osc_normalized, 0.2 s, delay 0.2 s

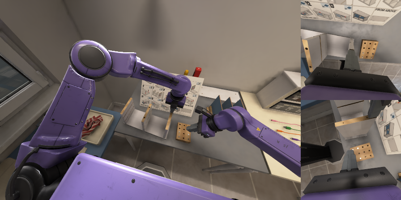R 371 -134 188, 5 47 -88, 99 -13 -1, 0. L 471 -31 184, 0 0 -100, -12 -99 0, 0. Base. Head 14 52. Camera 123 18 697, 60 15 -79, 24 -97 0

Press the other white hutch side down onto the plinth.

[-0.026, 0.188, 0.053, 0.000, 0.000, 0.000, 1.00, 0.000, 0.000, 0.000, 0.000, 0.000, 0.000, 1.00, 0.000, 0.000, 0.000, 0.000, 0.000]
